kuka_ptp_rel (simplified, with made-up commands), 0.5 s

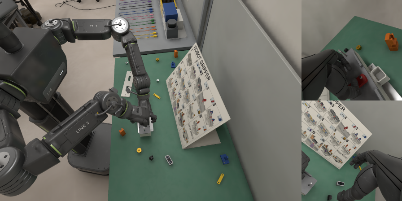R joints 104 44 -102 107 69 -61 56, 558 -121 292, 0 0 -100, 96 26 0, 66, tips 13 0 104, 20 78 106, 5 79 105, -8 34 55, -18 33 50. L joints 84 25 -114 86 103 -27 -25, 517 -1 89, 1 -2 -100, -26 97 -2, 12, tips 14 -22 90, 14 -57 92, 6 -37 62, -8 -34 55, -18 -33 50. Torso joints 798. Base. Camera 690 -424 912, -16 54 -83, 98 18 -7

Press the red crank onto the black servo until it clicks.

R: PTP_REL {A1 0.08, A2 0.16, A3 0.00, A4 0.42, A5 -0.16, A6 -0.11, A7 0.27}
L: PTP_REL {A1 0.61, A2 0.33, A3 0.12, A4 0.79, A5 -0.42, A6 -0.29, A7 0.80}
L: GRIP(13.6)
L: SET_thumb({thumb_x -0.1, thumb_y -1.3, thumb_z -2.3})
